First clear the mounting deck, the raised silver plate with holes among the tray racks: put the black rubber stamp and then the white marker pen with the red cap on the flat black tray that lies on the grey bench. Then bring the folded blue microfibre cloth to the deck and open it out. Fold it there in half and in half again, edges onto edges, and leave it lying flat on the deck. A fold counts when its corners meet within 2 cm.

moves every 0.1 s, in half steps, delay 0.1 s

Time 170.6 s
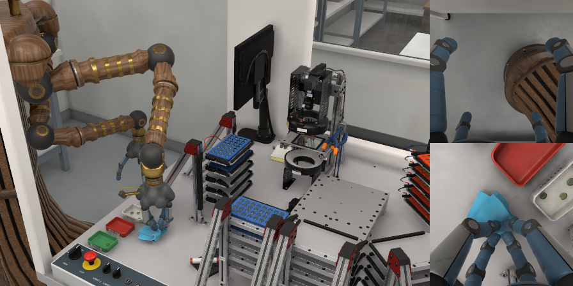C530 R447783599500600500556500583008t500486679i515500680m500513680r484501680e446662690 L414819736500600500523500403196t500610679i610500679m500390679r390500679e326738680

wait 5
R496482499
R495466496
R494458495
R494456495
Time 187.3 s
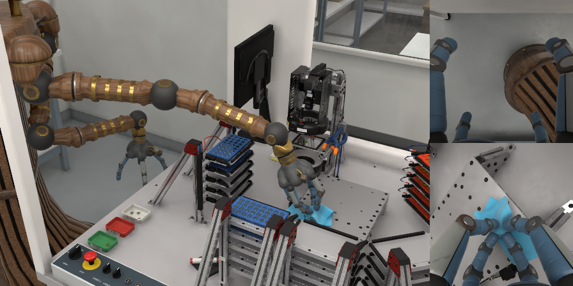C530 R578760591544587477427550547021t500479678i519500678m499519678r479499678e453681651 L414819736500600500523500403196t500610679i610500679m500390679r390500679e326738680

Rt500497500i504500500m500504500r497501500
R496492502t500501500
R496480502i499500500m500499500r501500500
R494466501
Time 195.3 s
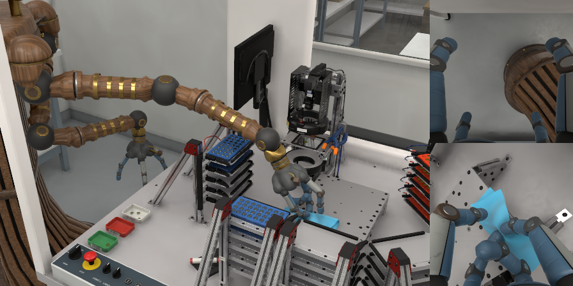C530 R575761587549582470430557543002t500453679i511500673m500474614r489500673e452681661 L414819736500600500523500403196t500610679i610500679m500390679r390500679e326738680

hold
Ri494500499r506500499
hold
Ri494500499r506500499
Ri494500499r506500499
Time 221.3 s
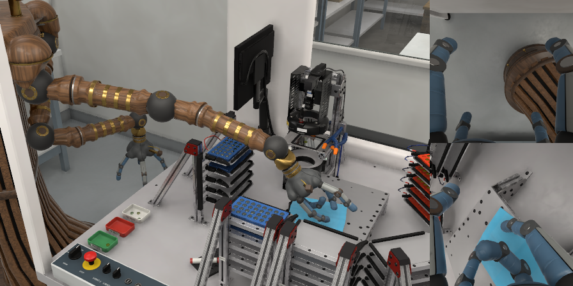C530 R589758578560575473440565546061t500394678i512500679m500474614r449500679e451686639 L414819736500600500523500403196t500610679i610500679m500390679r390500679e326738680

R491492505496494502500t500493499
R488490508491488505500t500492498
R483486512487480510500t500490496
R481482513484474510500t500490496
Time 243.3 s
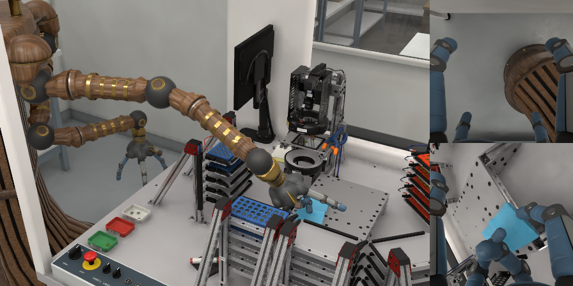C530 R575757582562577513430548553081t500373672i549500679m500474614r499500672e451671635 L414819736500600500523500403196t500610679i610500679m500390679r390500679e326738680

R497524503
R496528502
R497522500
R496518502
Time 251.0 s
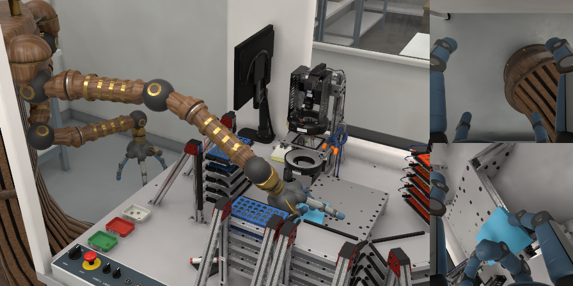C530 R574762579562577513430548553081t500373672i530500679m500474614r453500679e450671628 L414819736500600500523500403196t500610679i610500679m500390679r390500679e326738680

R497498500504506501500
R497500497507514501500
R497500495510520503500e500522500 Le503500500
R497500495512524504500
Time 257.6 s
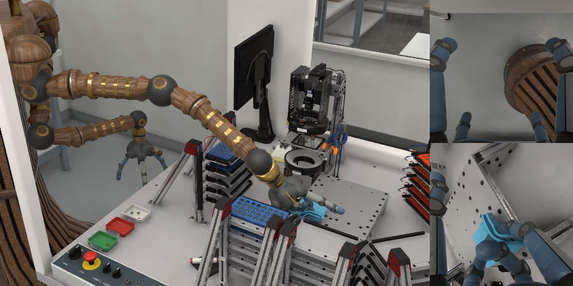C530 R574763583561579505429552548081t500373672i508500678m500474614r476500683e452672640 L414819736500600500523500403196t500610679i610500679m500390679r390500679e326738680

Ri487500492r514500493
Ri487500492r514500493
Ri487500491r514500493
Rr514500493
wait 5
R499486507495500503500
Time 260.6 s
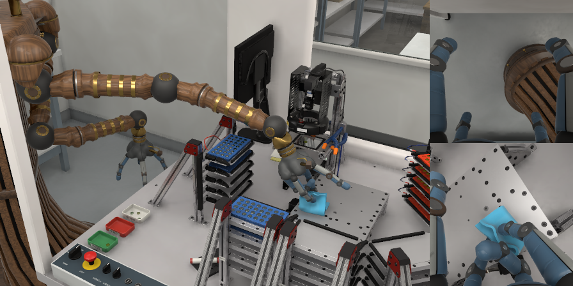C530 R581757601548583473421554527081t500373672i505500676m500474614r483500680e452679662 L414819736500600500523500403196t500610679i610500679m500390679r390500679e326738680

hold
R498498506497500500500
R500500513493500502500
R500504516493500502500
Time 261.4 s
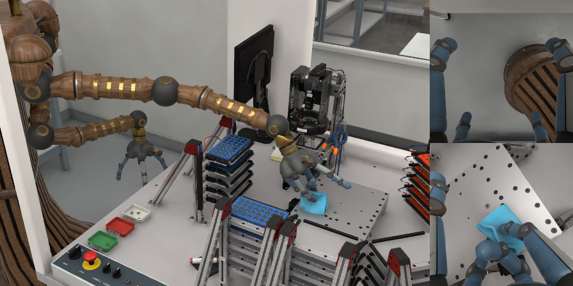C530 R582759604546583469419554525081t500373672i505500676m500474614r483500680e452682661 L414819736500600500523500403196t500610679i610500679m500390679r390500679e326738680

hold
hold
hold
hold
R498492506503500500500
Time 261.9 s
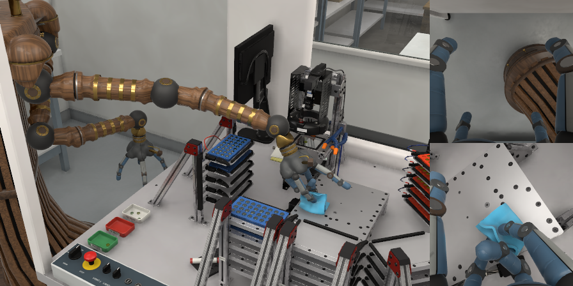C530 R583760604545583467419554523081t500373672i505500676m500474614r483500680e452684661 L414819736500600500523500403196t500610679i610500679m500390679r390500679e326738680

R498490512504500498500
R500494513504500498500
R498500512504500498500
R495500506
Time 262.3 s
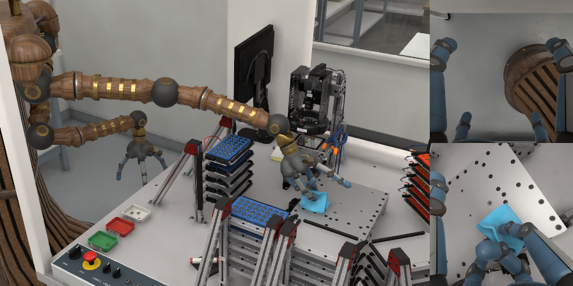C530 R583759606546583469419554525081t500373672i505500676m500474614r483500680e452683660 L414819736500600500523500403196t500610679i610500679m500390679r390500679e326738680

R495498503
R496496502
hold
hold
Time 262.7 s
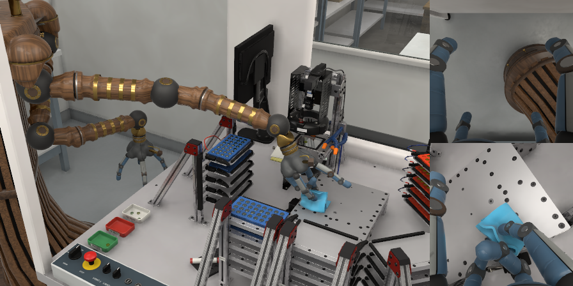C530 R584760607546583470420554525081t500373672i505500676m500474614r483500680e452683660 L414819736500600500523500403196t500610679i610500679m500390679r390500679e326738680

hold
hold
hold
R493496502
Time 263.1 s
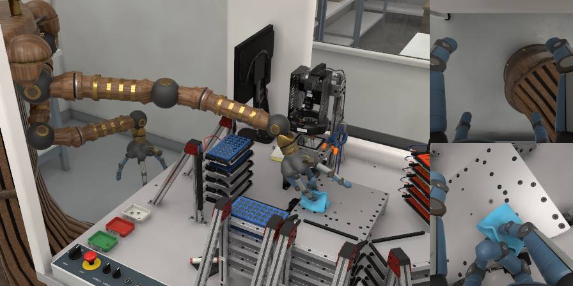C530 R584760607546583470420554525081t500373672i505500676m500474614r483500680e452683660 L414819736500600500523500403196t500610679i610500679m500390679r390500679e326738680

hold
hold
hold
Ri503500502r494500501
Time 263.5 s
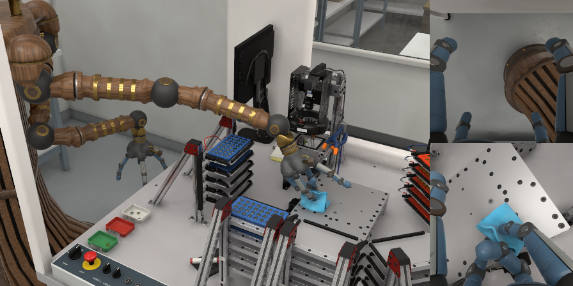C530 R584760607546583470420554525081t500373672i505500676m500474614r483500680e452683660 L414819736500600500523500403196t500610679i610500679m500390679r390500679e326738680

R494496501
Ri502500501r494500500
Rr494500501
Ri501500500r494500500
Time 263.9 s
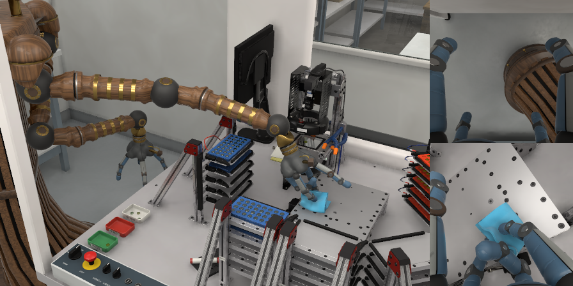C530 R584760607546583470420554525081t500373672i507500677m500474614r478500681e452683660 L414819736500600500523500403196t500610679i610500679m500390679r390500679e326738680

Rr494500500
Rr494500500
Rr494500500
Rr494500500
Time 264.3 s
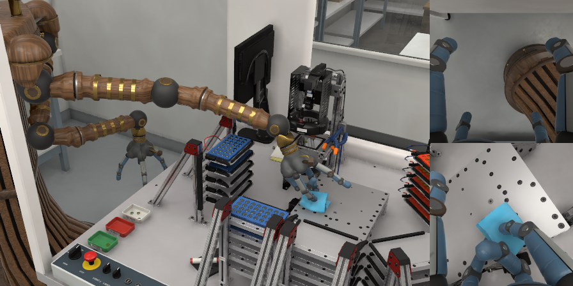C530 R584760607546583470420554525081t500373672i507500677m500474614r472500681e452683660 L414819736500600500523500403196t500610679i610500679m500390679r390500679e326738680

Rr494500500
Rr494500500
Rr494500499
Rr494500499
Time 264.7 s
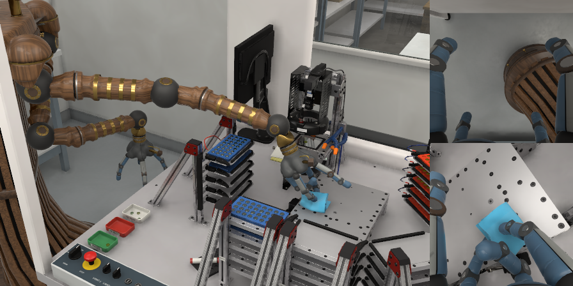C530 R584760607546583470420554525081t500373672i507500677m500474614r464500681e452683660 L414819736500600500523500403196t500610679i610500679m500390679r390500679e326738680

Rr494500499
Rr494500499
Rr494500499
Rr493500499
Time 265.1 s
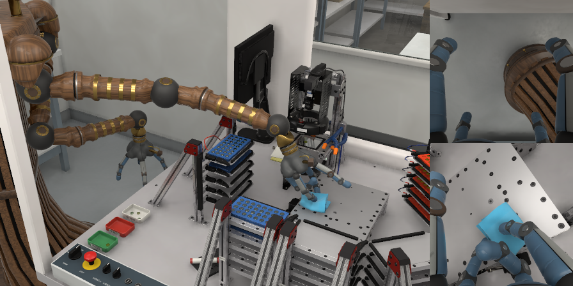C530 R584760607546583470420554525081t500373672i507500677m500474614r457500680e452683660 L414819736500600500523500403196t500610679i610500679m500390679r390500679e326738680

Rr492500500
hold
hold
hold
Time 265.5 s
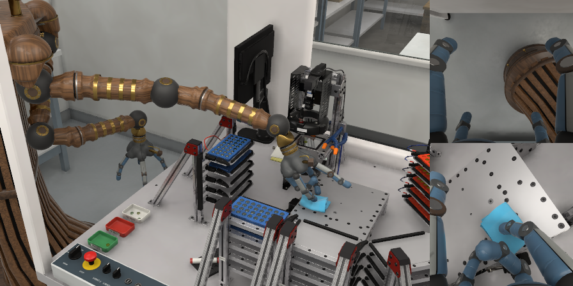C530 R584760607546583470420554525081t500373672i507500677m500474614r449500679e452683660 L414819736500600500523500403196t500610679i610500679m500390679r390500679e326738680

hold
R494478501
R494460501
R495450503
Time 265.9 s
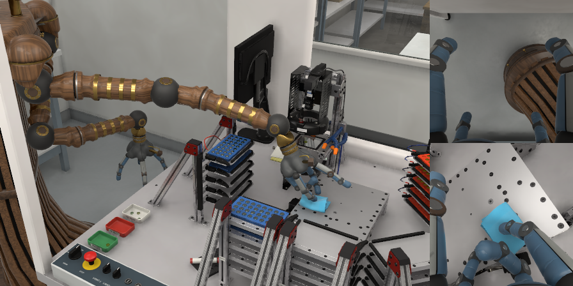C530 R583760607546583470420554525081t500373672i507500677m500474614r448500679e452682661 L414819736500600500523500403196t500610679i610500679m500390679r390500679e326738680

R495450503
R495452503
R494462501
R496476502
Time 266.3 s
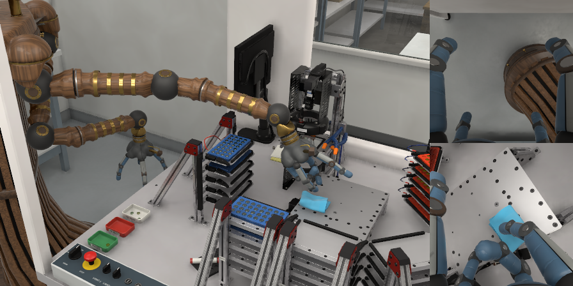C530 R583749607546583470420554525081t500373672i507500677m500474614r448500679e452676664 L414819736500600500523500403196t500610679i610500679m500390679r390500679e326738680

R496490502
hold
hold
R497504495505500497500
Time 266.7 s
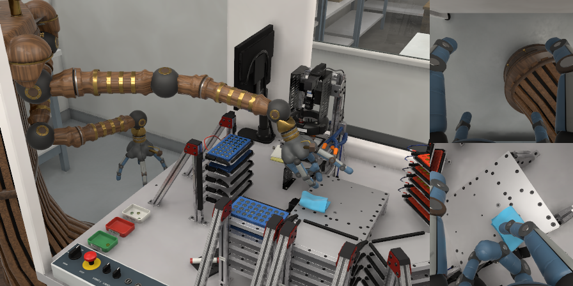C530 R583746607546583470420554525081t500373672i507500677m500474614r448500679e452675664 L414819736500600500523500403196t500610679i610500679m500390679r390500679e326738680

R502510488512500492500
R503514484514500489500
R503516484516500490500
R503516484516500490500
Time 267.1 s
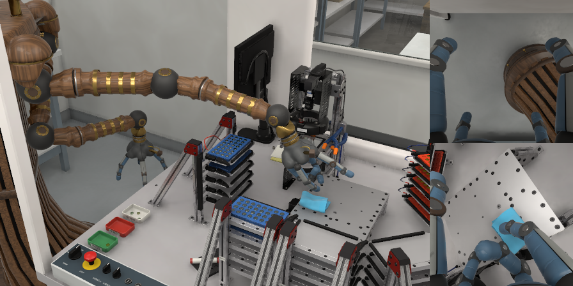C530 R585749605550583476422556529081t500373672i507500677m500474614r448500679e453675661 L414819736500600500523500403196t500610679i610500679m500390679r390500679e326738680

R503514484516500490500
R503514487516500490500
R503516484516500490500
R503518487513500490500
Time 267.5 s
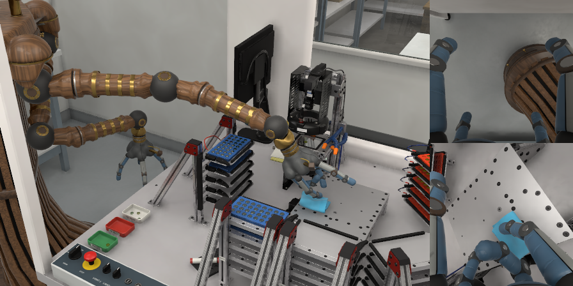C530 R586753602556582486426557537081t500373672i507500677m500474614r448500679e453675654 L414819736500600500523500403196t500610679i610500679m500390679r390500679e326738680

R503518490512500492500
R501518498
R498518499503500497500
R497516503
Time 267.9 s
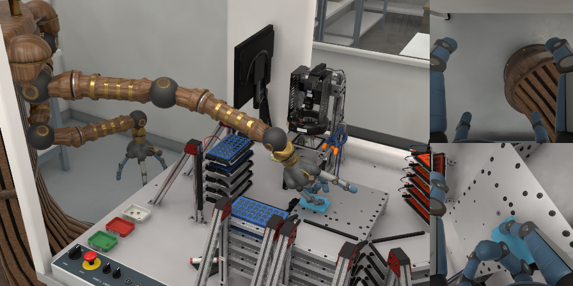C530 R588757599560580492429557542081t500373672i507500677m500474614r448500679e453678648 L414819736500600500523500403196t500610679i610500679m500390679r390500679e326738680

R496514502
R497514503
R497514503
R496508502
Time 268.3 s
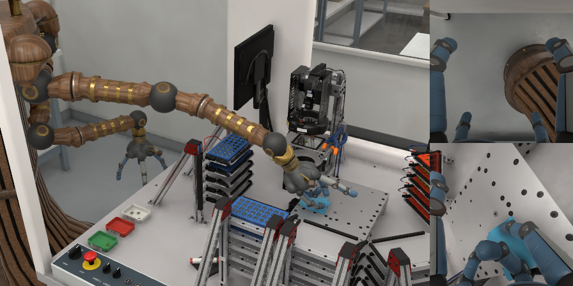C530 R589762600561579493430558542081t500373672i507500677m500474614r448500679e452682646 L414819736500600500523500403196t500610679i610500679m500390679r390500679e326738680

hold
hold
hold
R493500502
R494502501
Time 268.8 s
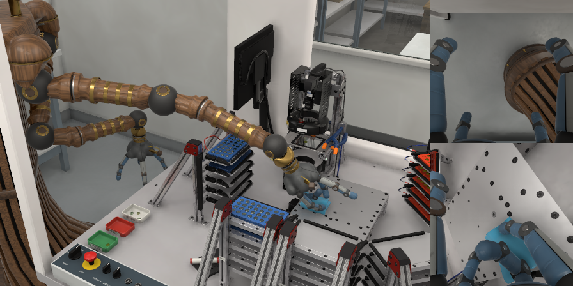C530 R589764600561579493430558542081t500373672i507500677m500474614r448500679e452683644 L414819736500600500523500403196t500610679i610500679m500390679r390500679e326738680

hold
hold
hold
R495496503
R495482503
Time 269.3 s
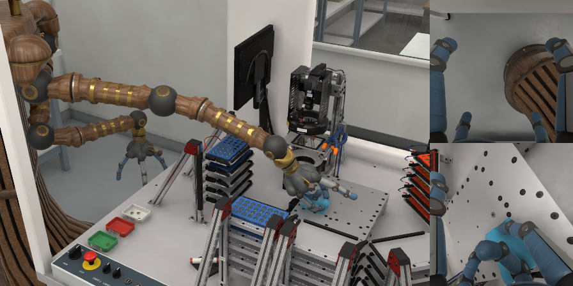C530 R589764599561579493430558542081t500373672i506499676m500474614r448500679e452684644 L414819736500600500523500403196t500610679i610500679m500390679r390500679e326738680

R493466502
R489454504499500502500
R484448507496500505500
R477440510492500507500
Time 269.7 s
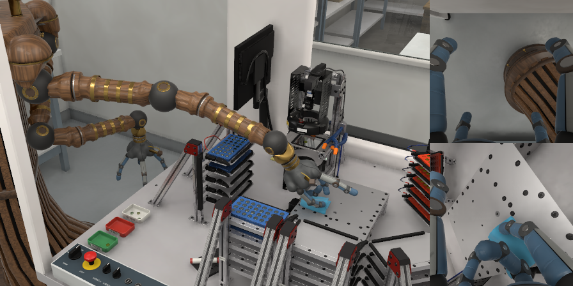C530 R589759600560579493429557542081t500373672i507500677m500474614r448500679e453679647 L414819736500600500523500403196t500610679i610500679m500390679r390500679e326738680

R471436513491498508500
R474442513491500508500
R480456509492500507500
R486476504
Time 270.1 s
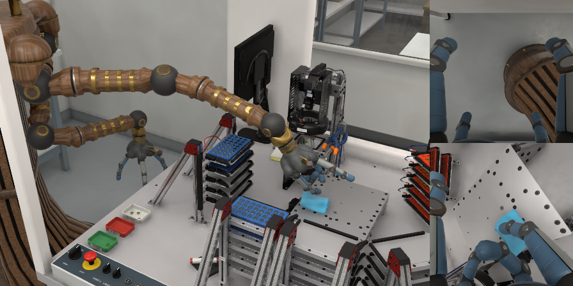C530 R584747602557582489426556538081t500373672i507500677m500474614r448500679e453669658 L414819736500600500523500403196t500610679i610500679m500390679r390500679e326738680

R493490502
hold
hold
R496496502
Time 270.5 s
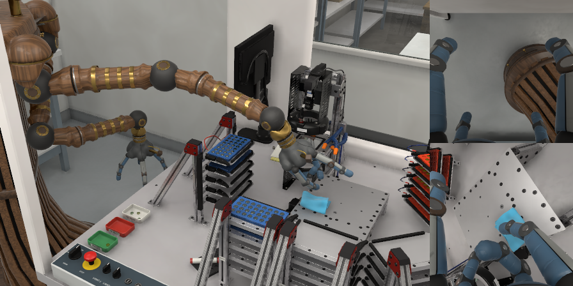C530 R583744602555582487426556537081t500373672i507500677m500474614r448500679e453667660 L414819736500600500523500403196t500610679i610500679m500390679r390500679e326738680

hold
R503504505503500497500
R516520508508502493500
R528534510513502487500
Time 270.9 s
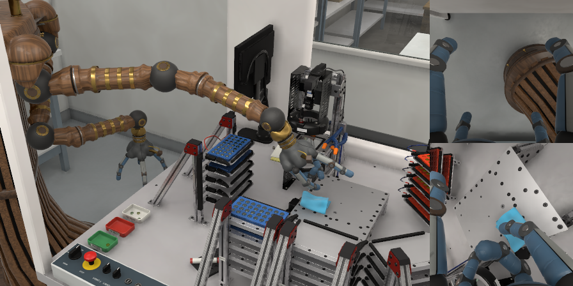C530 R584745603556582488426556538081t500373672i507500677m500474614r448500679e453667659 L413819736500600500523500403196t500610679i610500679m500390679r390500679e326738680

R532538511515502484500
R527538511514500486500
R516534508510500490500
R506530505505500494500
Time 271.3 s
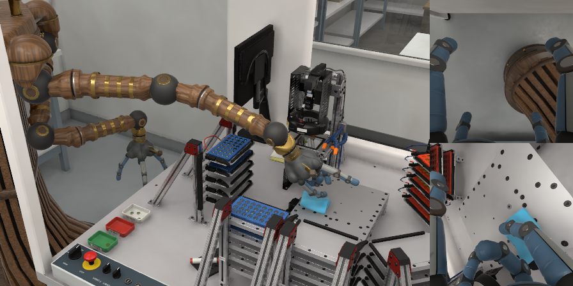C530 R591753605563578495431558544081t500373672i507500677m500474614r448500679e453676651 L414819736500600500523500403196t500610679i610500679m500390679r390500679e326738680

R499526502
R497520500
R495516496
R494516498
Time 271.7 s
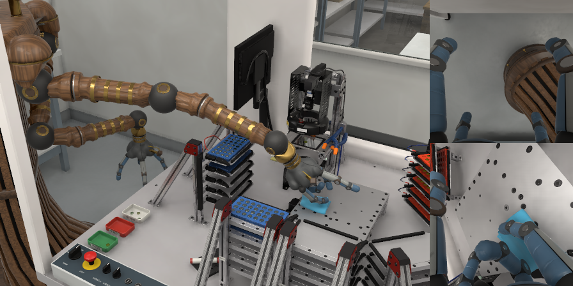C530 R593760605564576497433558545081t500373672i507500677m500474614r448500679e452681646 L414819736500600500523500403196t500610679i610500679m500390679r390500679e326738680

R494516498
R494512501
hold
R493502502
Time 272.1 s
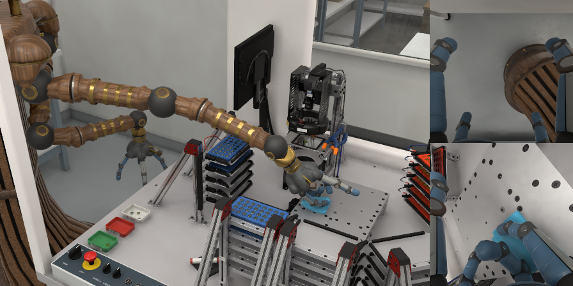C530 R593763604565576497433559545081t500373672i503497675m500474614r448500679e452685643 L413819736500600500523500403196t500610679i610500679m500390679r390500679e326738680

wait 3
R493494502
R493480502
R492470501
R489462501499500502500
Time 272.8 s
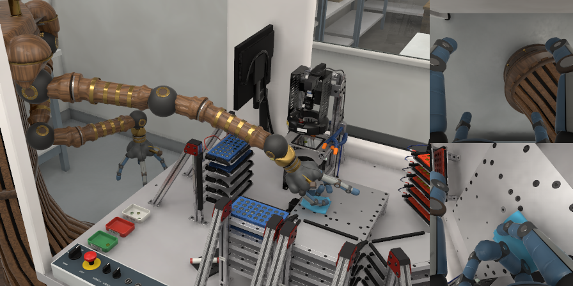C530 R593762604565576497433559545081t500373672i504498675m500474614r448500679e452683644 L414819736500600500523500403196t500610679i610500679m500390679r390500679e326738680

R483456502497500503500
R472452500494500508500
R463446498490498510500e502454535 Le503500500
R461444497488498511500e499454533
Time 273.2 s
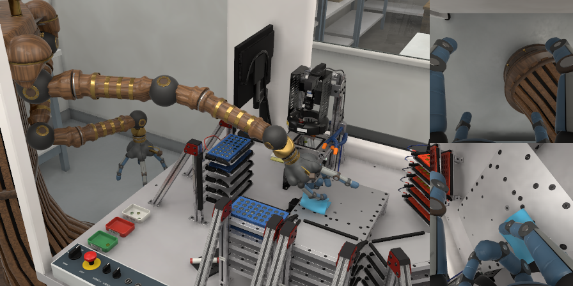C530 R590754604562578496431558544081t500373672i507500677m500474614r448500679e453675651 L414819736500600500523500403196t500610679i610500679m500390679r390500679e326738680

R464450497491500511500 Le506502502
R470462496492500509500
R478478498495500506500
hold
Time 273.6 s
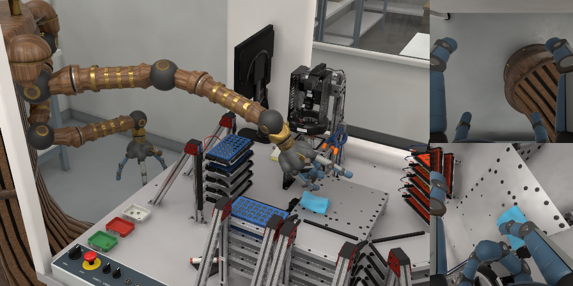C530 R582744602557582491427556539081t500373672i507500677m500474614r448500679e453666660 L413819736500600500523500403196t500610679i610500679m500390679r390500679e326738680

hold
R496496502
hold
R490484500499500502500t500533509i538500506m500532544r482500500
